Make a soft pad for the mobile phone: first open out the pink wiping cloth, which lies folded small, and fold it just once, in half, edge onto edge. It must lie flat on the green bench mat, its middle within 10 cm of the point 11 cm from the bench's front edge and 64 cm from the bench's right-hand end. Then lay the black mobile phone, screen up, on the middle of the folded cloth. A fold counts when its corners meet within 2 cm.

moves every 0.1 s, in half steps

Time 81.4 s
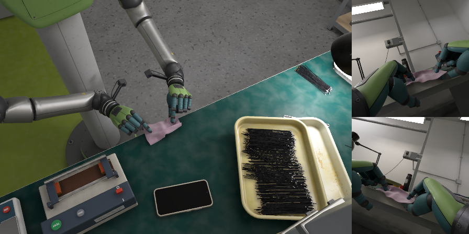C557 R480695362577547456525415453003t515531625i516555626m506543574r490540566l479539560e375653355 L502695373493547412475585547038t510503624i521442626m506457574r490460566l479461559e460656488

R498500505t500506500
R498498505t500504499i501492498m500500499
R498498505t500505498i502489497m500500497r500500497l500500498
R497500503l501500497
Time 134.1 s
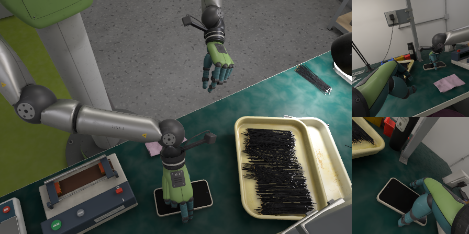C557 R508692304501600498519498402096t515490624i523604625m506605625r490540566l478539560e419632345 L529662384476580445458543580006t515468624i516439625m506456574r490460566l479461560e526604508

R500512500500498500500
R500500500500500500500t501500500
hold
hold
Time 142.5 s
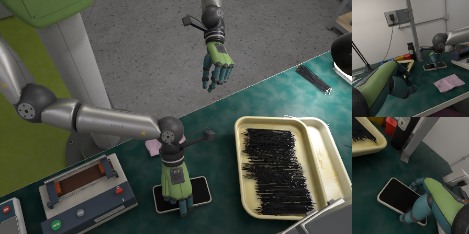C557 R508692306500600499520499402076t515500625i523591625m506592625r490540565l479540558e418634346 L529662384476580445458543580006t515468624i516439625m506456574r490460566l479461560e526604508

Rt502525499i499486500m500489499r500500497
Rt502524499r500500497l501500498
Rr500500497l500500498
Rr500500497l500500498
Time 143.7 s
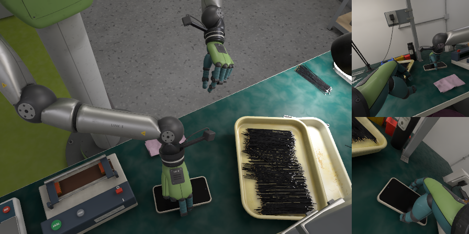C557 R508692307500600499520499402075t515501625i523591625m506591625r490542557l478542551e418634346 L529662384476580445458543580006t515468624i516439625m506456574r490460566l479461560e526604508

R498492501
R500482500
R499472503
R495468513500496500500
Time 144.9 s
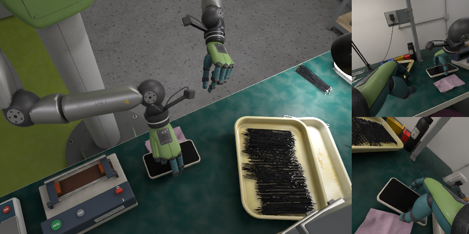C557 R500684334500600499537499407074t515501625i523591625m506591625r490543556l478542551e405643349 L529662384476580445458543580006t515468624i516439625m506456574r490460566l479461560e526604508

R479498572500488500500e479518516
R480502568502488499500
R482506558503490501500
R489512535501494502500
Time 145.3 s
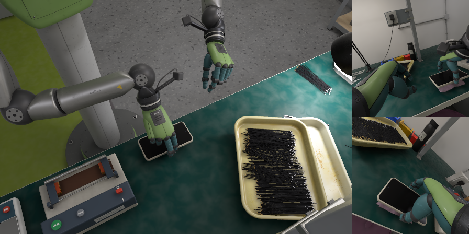C557 R495685348500600499545499411074t515501625i523591625m506591625r490543556l478542551e400647353 L529662384476580445458543580006t515468624i516439625m506456574r490460566l479461560e526604508

R499516512
R500512500
hold
hold
hold
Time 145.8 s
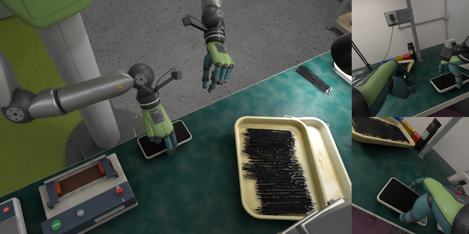C557 R495687350500600499546499411074t515501625i523591625m506591625r490543556l478542551e400648354 L529662384476580445458543580006t515468624i516439625m506456574r490460566l479461560e526604508

R502502499
R504508498
R504510500
R503510501
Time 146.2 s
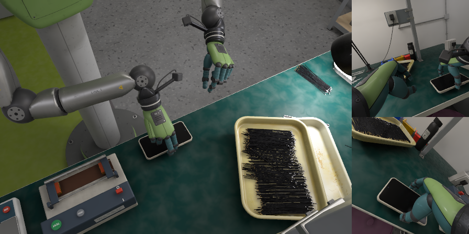C557 R496689350500600499546499411074t515501625i523591625m506591625r490543556l478542551e400648355 L529662384476580445458542580006t515468624i516439625m506456574r490460566l479461560e526604508

R502510499
R502510499
R500510500
R500510500
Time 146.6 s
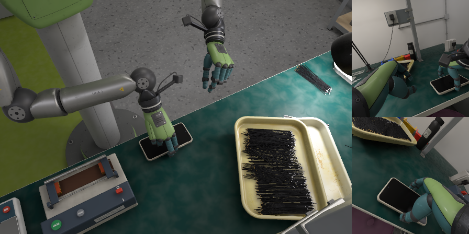C557 R496691350500600499546499411074t515501625i523591625m506591625r490543556l478542551e400648355 L529662384476580445458543580006t515468624i516439625m506456574r490460566l479461560e526604508

R500510500
R500498500
hold
hold
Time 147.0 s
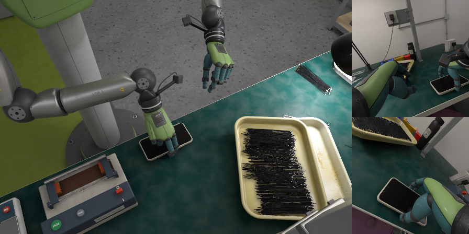C557 R496691350500600499546499411074t515501625i523590625m506591625r490543556l478542551e400648355 L529662384476580445458543580006t515468624i516439625m506456574r490460566l479461560e526604508

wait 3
Rt501520500i500489500m500493500
R500502500t500507500i500496500m500497500
Rt500499500i500501500m500501500
Rt500499500m500501500
R498500501t500499500i500502500m500502500
Rt500499500i500502500m500502500
Rt500495500i500506500m500506500r500499501l500500501
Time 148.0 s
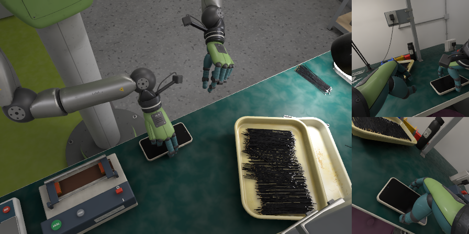C557 R496691350500600499546499411081t515498624i524594625m506594625r490543556l478542551e400648355 L529662384476580445458543580006t515468624i516439625m506456574r490460566l479461560e526604508

Rt500492499i500508500m500509500r500498503l500499504
Rt500495500i500507500r500497504l501497504
Rr500499506l501498505
Rr500499504l500500503
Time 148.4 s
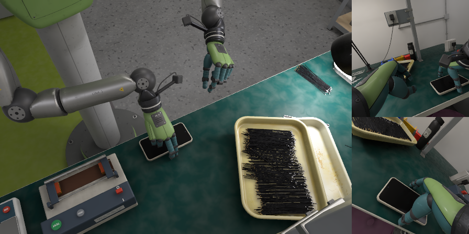C557 R496691350500600499546499411096t515491624i524602625m506602625r490541562l479539556e400648355 L529662384476580445458543580006t515468624i516439625m506456574r490460566l479461560e526604508

Rl500500503
Rr500500502
Rr500500502l500500502
Rr500500502
Rr500500502
Rl501500501
hold
R500498500
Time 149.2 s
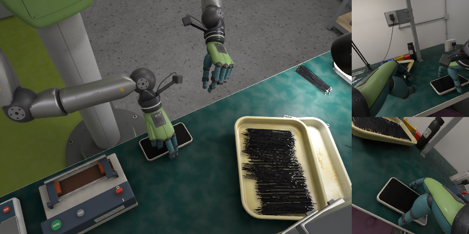C557 R496691350500600499546499411095t515492624i524602625m506602625r490540566l479539560e400648355 L529662384476580445458543580006t515468624i516439625m506456574r490460566l479461560e526604508

R500490500
R500478500
R500464500
R496454500499500498500
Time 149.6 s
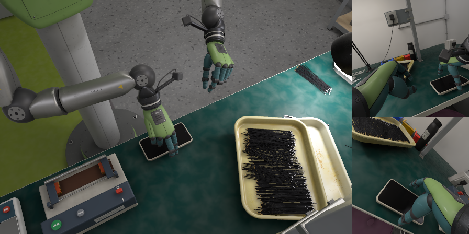C557 R496687350500600499546499411095t515492624i524602625m506602625r490540566l479539560e400648355 L529662384476580445458543580006t515468624i516439625m506456574r490460566l479461560e526604508

R477442503497498493500
R459432507494498487500
R443426510492498482500e444504477
R437426510490498478500e434502474
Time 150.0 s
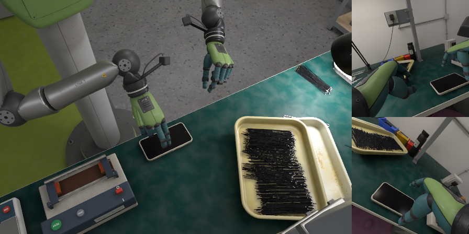C557 R488672351509599495546491412095t515492624i524602625m506602625r490540566l479539560e393649351 L529662384476580445458543580006t515468624i516439625m506456574r490460566l479461560e526604508

R431424511490498476500e431502478
R433428512490498478500
R443438510492498482500
R458454508494498485500
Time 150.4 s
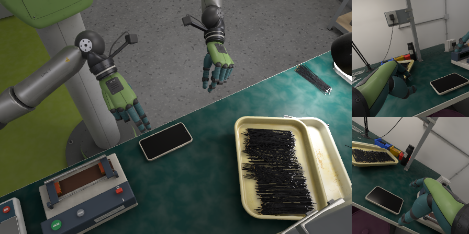C557 R475657353526596488545477414095t515492624i524602625m506602625r490540566l479539560e379649347 L529662384476580445458543580006t515468624i516439625m506456574r490460566l479461560e526604508

R476474504
hold
R500500500500500500500
hold
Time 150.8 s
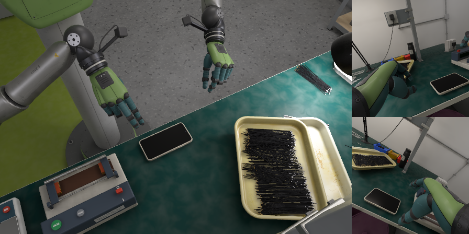C557 R472653354529595487545474414095t515492624i524602625m506602625r490540566l479539560e376649347 L529662384476580445458543580006t515468624i516439625m506456574r490460566l479461560e526604508

hold
hold
hold
hold
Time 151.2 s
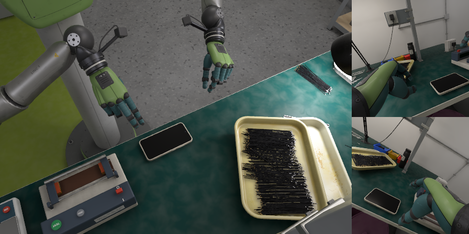C557 R472653354529595487545474414095t515492624i524602625m506602625r490540566l479539560e376649347 L529662384476580445458543580006t515468624i516439625m506456574r490460566l479461560e526604508

hold
hold
hold
hold
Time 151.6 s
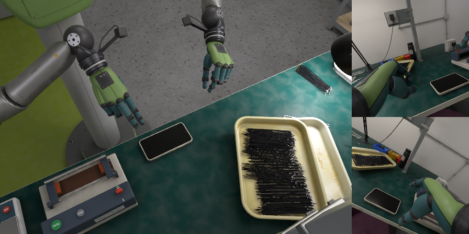C557 R472653354529595487545474414095t515492624i524602625m506602625r490540566l479539560e376649347 L529662384476580445458543580006t515468624i516439625m506456574r490460566l479461560e526604508

done
